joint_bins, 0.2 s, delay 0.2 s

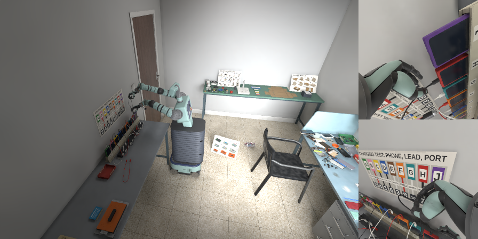R joints 122 17 -48 44 97 -74 88, 644 171 1202, -4 72 -70, 100 6 0, 0, tips 15 32 90, 17 42 91, 5 37 54. L joints 124 15 -116 60 94 -113 79, 681 89 983, 13 93 -35, -99 11 -6, 22, tips 11 -22 104, 18 -57 105, 1 -57 105. Torso joints 155. Base. Camera -266 1883 2147, 16 -82 -55, -98 -19 -1

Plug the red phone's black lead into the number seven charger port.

128 128 128 128 128 128 128 1 128 128 128 128 128 128 128 128 128 147 150 127 155 145 129 133 88 128 128 128 128 128 128 129 128 128 128 128 128 128
